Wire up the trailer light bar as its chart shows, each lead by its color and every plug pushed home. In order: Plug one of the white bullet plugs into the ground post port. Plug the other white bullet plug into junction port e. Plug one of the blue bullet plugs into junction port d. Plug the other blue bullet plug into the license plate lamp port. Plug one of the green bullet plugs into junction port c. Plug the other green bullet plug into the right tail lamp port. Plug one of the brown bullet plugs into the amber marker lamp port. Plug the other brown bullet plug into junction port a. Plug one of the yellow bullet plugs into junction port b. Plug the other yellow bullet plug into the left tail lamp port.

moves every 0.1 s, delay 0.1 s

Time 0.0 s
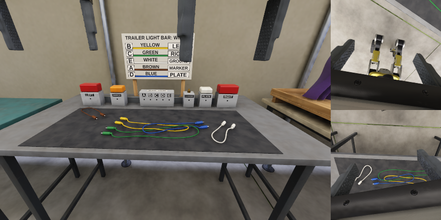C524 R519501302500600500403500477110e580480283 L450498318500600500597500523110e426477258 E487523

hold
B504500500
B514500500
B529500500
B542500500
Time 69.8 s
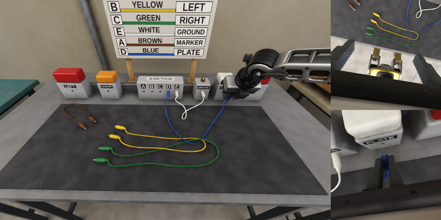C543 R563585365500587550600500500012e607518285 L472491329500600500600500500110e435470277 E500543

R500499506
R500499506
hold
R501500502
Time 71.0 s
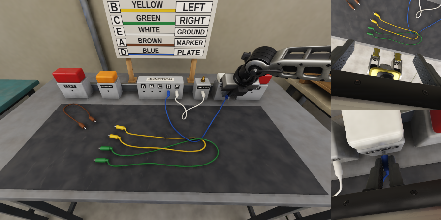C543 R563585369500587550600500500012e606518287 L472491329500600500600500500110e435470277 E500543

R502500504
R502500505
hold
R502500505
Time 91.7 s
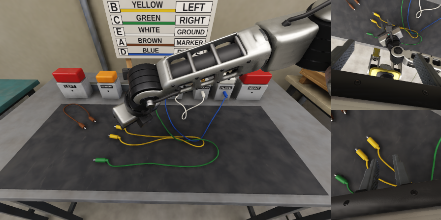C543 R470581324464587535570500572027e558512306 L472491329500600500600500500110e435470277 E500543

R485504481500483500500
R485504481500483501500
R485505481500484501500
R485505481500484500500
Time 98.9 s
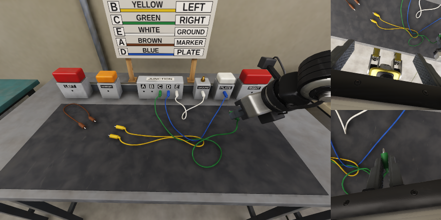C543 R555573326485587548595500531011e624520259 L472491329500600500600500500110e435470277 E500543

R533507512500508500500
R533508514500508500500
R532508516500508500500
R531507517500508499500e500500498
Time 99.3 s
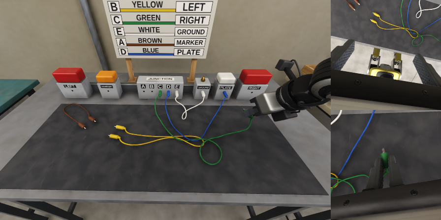C543 R570577332490587549598500518011e626524254 L472491329500600500600500500110e435470277 E500543

R529507519500508499500e500499501
R527506521501507500500e499499503
R526507521500506500500
R525507523500506500500
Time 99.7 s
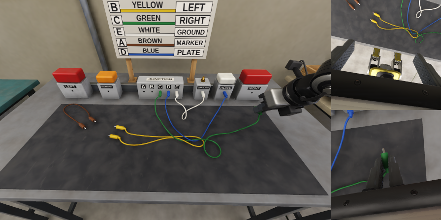C543 R582580341496587550600500508011e625524255 L472491329500600500600500500110e435470277 E500543

R523508525500505500500
R519507528501504500500
R514506530501503500500
R507505528
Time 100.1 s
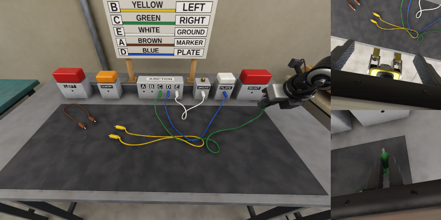C543 R592583353500587550600500500011e622523263 L472491329500600500600500500110e435470277 E500543

R501503524
R499501518
R500501512
R500501507
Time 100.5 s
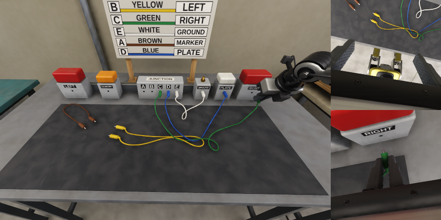C543 R593585362500587550600500500011e619522270 L472491329500600500600500500110e435470277 E500543

R500500502
hold
hold
hold
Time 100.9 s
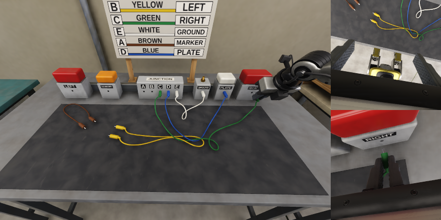C543 R593585363500586550600500500011e619522270 L472491329500600500600500500110e435470277 E500543

R500500501e498496503
R500500503500501499500
R500499504
R500499504
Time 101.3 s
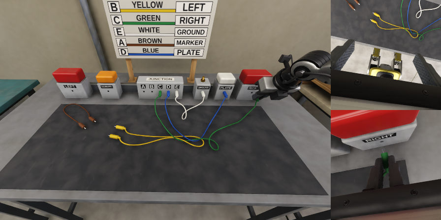C543 R593585364501586550600499499011e618521271 L472491329500600500600500500110e435470277 E500543

R501499504
R501499504
R500500504
R500500503
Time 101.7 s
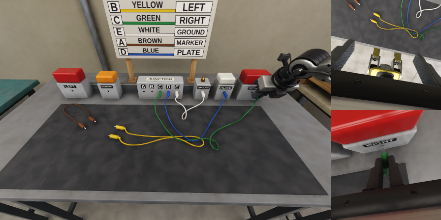C543 R593584366501586550600499499012e617521273 L472491329500600500600500500110e435470277 E500543

R500500502
R499500502
R499500502
R500499503
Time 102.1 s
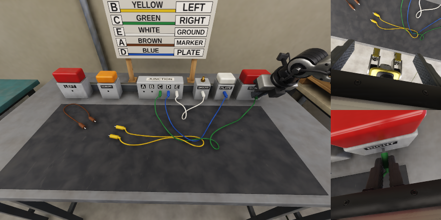C543 R593585367501586550600499499012e617521273 L472491329500600500600500500110e435470277 E500543

hold
R500499502
R500499503
R501499504
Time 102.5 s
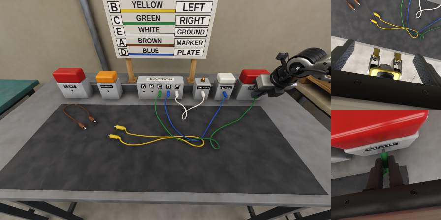C543 R593585367501587550600499499012e616521274 L472491329500600500600500500110e435470277 E500543

hold
R501499504
R501499505
R501500505
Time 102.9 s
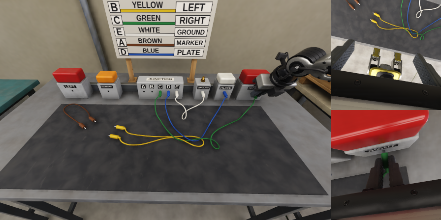C543 R593585368501587549600499499012e616521275 L472491329500600500600500500110e435470277 E500543

R501500505
R501500506
hold
R501500507
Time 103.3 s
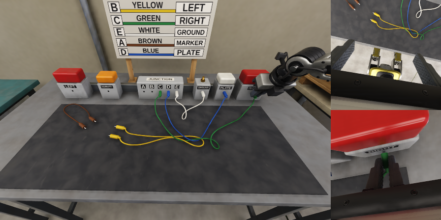C543 R593585368501587549600499499012e616521275 L472491329500600500600500500110e435470277 E500543

R501500508
R501500507
R501500506
R501500507
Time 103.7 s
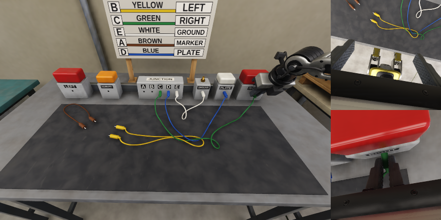C543 R593585369501587549600499499012e615521276 L472491329500600500600500500110e435470277 E500543

hold
R501500508
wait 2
R501500506502500501500
R501500503
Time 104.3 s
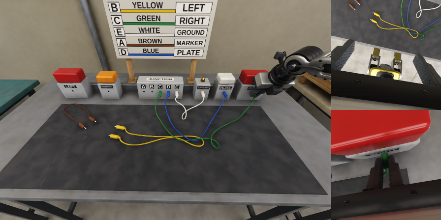C543 R593585370501587549600499499012e615521276 L472491329500600500600500500110e435470278 E500543

R500500502
R500500500
R500500499
R500500498
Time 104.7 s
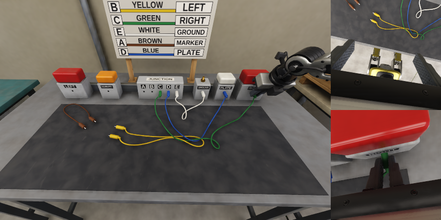C543 R593585369500587550600500499012e616521275 L472491329500600500600500500110e435470277 E500543

hold
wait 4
R500500500500500500500
hold
hold
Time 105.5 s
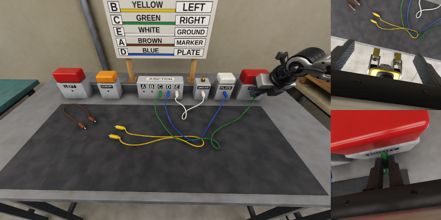C543 R593585369500586551600500499012e616521275 L472491329500600500600500500110e435470277 E500543

hold
R500499498500500500515
R501499498499500500512
hold
hold
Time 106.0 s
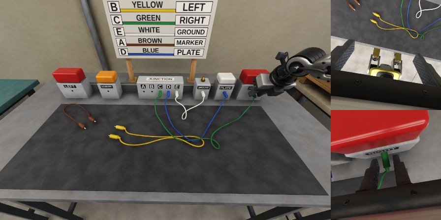C543 R593584369500587550600500499024e616521275 L472491329500600500600500500110e435470277 E500543

hold
hold
hold
R500495498
R500490495
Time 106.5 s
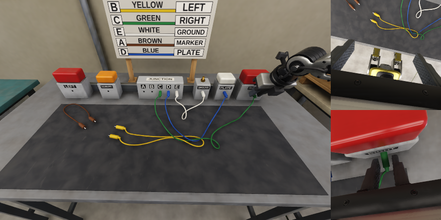C543 R593584368500587550600500499024e616521274 L472491329500600500600500500110e435470277 E500543

R500485492
R499482490
R499477486
R500475481500500500507
